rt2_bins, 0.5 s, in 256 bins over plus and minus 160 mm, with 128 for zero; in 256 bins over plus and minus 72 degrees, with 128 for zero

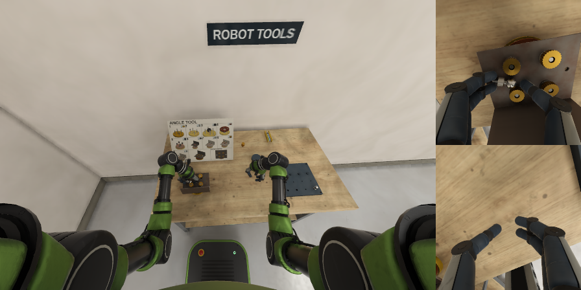R 502 -218 77, 0 0 -100, -40 -92 0, 23, tips 0 -20 146, 12 20 147, -12 20 147. L 477 170 67, 1 0 -100, -17 -98 0, 39, tips 0 28 145, 12 -27 146, -12 -27 146. Base. Head 0 52. Camera 109 0 887, 62 0 -79, 0 -100 0

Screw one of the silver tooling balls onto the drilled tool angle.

0 128 128 128 128 128 128 209 128 128 128 128 128 128 128 128 128 128 128 128 128 128 128 193 128 124 128 128 131 128 128 131 128 128 128 128 128 128
